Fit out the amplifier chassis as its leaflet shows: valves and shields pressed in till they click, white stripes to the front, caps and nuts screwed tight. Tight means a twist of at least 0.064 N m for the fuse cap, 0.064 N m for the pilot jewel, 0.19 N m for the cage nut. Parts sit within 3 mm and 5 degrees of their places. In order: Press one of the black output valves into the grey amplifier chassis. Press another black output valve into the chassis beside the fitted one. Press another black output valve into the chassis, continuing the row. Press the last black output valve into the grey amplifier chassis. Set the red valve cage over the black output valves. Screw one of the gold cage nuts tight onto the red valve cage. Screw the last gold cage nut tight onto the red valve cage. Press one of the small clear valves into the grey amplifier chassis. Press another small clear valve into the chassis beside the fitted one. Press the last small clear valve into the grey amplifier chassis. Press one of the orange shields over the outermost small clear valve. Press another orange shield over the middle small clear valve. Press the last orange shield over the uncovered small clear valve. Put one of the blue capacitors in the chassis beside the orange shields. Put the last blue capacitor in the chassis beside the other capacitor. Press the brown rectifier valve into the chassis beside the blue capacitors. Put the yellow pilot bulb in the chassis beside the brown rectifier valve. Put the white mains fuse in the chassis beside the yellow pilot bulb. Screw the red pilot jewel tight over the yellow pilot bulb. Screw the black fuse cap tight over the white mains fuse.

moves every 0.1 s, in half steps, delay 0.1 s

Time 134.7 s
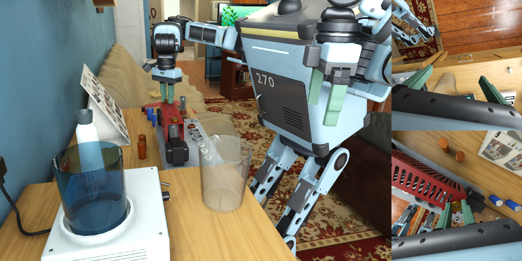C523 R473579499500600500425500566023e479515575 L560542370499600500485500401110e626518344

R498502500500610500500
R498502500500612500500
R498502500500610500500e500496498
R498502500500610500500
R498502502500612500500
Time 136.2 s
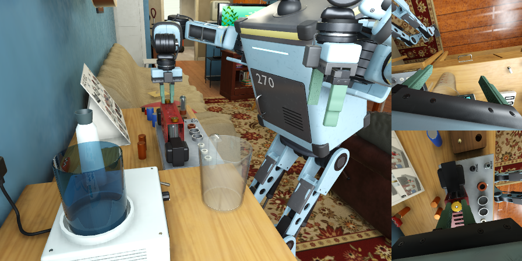C523 R473579499500600500597500526022e479514575 L560542370499600500485500401110e626518344

hold
hold
R500500500500492500500
R500500500500452500500e500496496
R500500500500410500500
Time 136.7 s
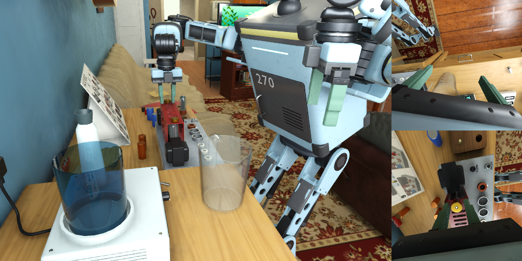C523 R473579499500600500596500528033e479514575 L560542370499600500485500401110e626518344

R500500500500390500500
R500500500500388500500e500502502
R500498500500388500500
R500498500500388500500
R500500500500388500500e500500500
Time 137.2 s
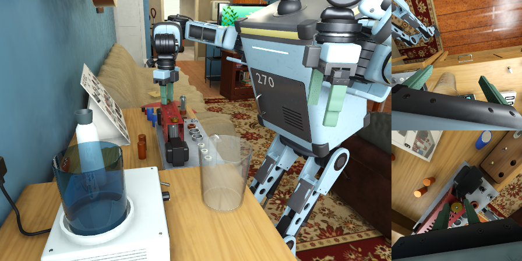C523 R473579499500600500533500595033e479514575 L560542370499600500485500401110e626518344

R500500500500386500500
R500500500500386500500
R500500500500386500500e500502500
R500500500500386500500
R500500500500388500500
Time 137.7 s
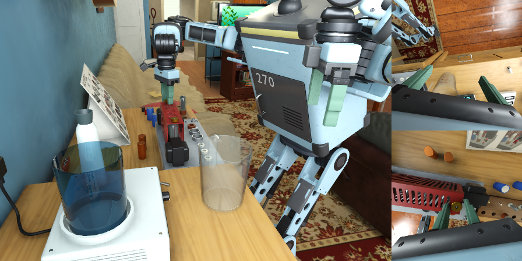C523 R473579499500600500434500575033e479515575 L560542370499600500485500401110e626518344

R500502500500386500500e500504502
R498500500500386500500
R500500500500386500500
R500500500500388498500e500498500
R500500500500388498500
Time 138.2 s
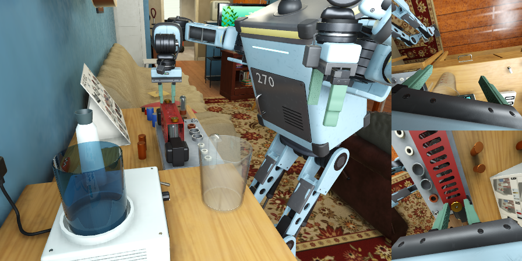C523 R473579499500600500402500479033e479516575 L560542370499600500485500401110e626518344

R500500498500386500500
R500500500500388500500
R500500500500388500500e500500500
R500500500500386500500
R500500500500386500500
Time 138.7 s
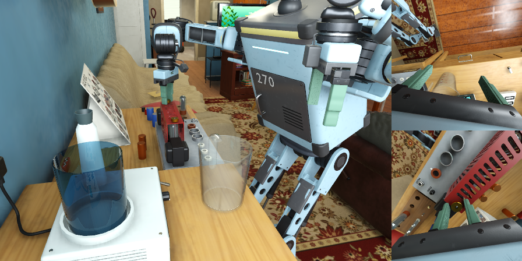C523 R473579499500600500470500405033e479517575 L560542370499600500485500401110e626518344

R500500500500388498500e500500502
R500498500500386500500
R500500500500386500500
R502500500500394500500e500502500
R500500500500434500500
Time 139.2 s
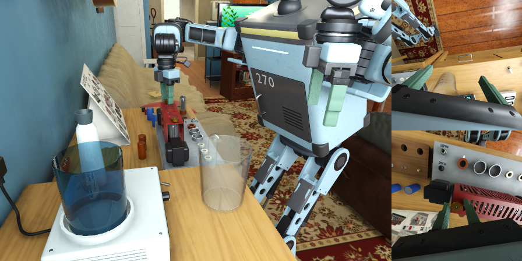C523 R473579499500600500568500427033e479518575 L560542370499600500485500401110e626518344

R500500500500476500500
hold
hold
R500500500500502500485
hold
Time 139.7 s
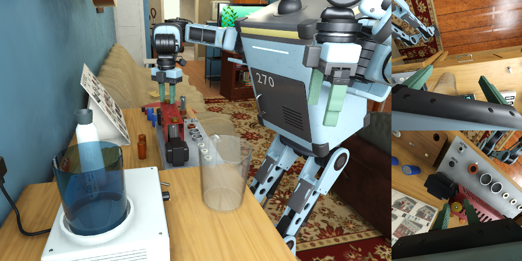C523 R473579499500600500587500451033e479517575 L560542370499600500485500401110e626518344

hold
R500500500
hold
R500500500500500500494
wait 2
R500500500500544500500
R500500500500588500500
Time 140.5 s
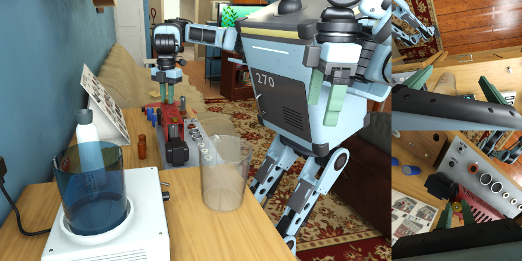C523 R473579499500600500585500447022e479517575 L560542370499600500485500401110e626518344

R500500500500602500500e500494498
R500500500500604500500
R500500500500604500500
R500500500500606500500e500496498
R500500500500606500500
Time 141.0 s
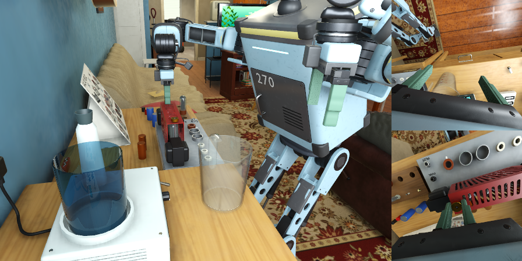C523 R473579499500600500505500400022e479517575 L560542370499600500485500401110e626518344

R500500500500604500500
R500500500500604500500e500496498
R500500500500606500500
R500500500500606500500
R500500500500606500500e500496498
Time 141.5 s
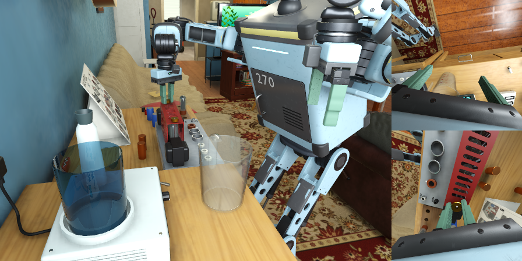C523 R473579499500600500420500440022e479516575 L560542370499600500485500401110e626518344

R500500502500606500500
R500500502500606500500
R500500502500606500500e500496496
R500500502500604500500
R500500502500604500500
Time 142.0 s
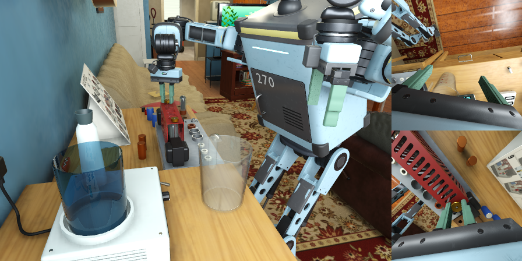C523 R473579499500600500406500534022e479516575 L560542370499600500485500401110e626518344

R500500502500606500500e500496496
R500500500500606500500
R500500500500606500500
R500500500500604500500e500494498
R500500500500604500500
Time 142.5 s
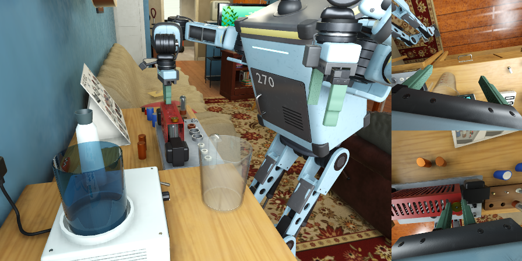C523 R473579499500600500476500597022e479515575 L560542370499600500485500401110e626518344

R500500500500606500500
R498500500500606500500
R498500500500606500500e500492498
R500500500500606500500
R500500500500604500500
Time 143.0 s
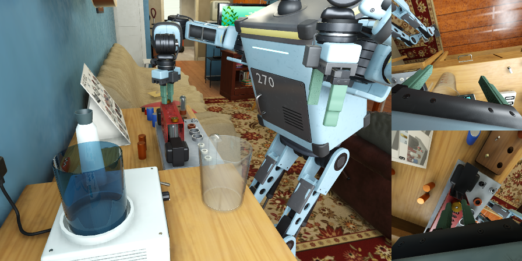C523 R473579499500600500567500574022e479514575 L560542370499600500485500401110e626518344

R500500500500598500500
R500500500500562500500
R500500500500522500500
hold
hold
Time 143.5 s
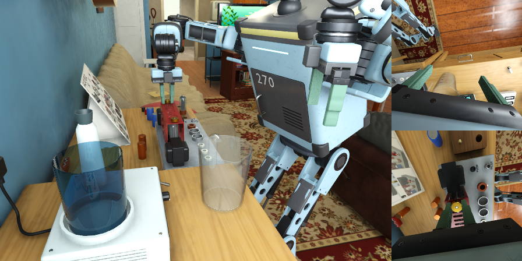C523 R473579499500600500597500526022e479514575 L560542370499600500485500401110e626518344

R500500500500500500515
R500500500500500500511
hold
hold
R500500500500492500500e500494496
R500500500500452500500e500494496
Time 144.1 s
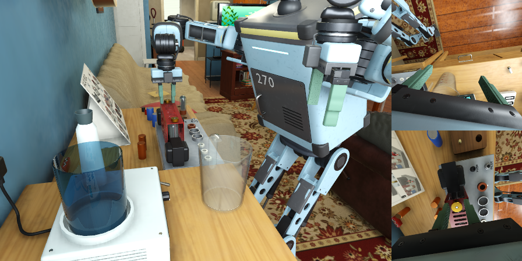C523 R473579499500600500597500526033e479514575 L560542370499600500485500401110e626518344

R498498500500410500500
R500498500500390500500
R500500500500386500500e500502500
R500500500500384500500
R500498498500384500500
